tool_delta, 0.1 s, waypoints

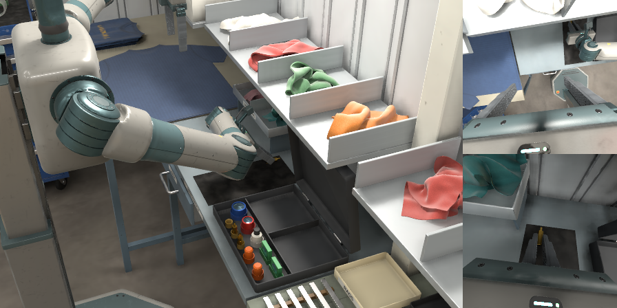R 102 1155 1595, 63 75 23, 34 0 -94, 13. L -193 775 1737, 0 100 0, 35 0 -94, 128. Base. Camera 1191, -1 58 82, 100 2 0

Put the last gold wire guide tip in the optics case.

R475508471499500500497 L500500500500500500500 B500500500
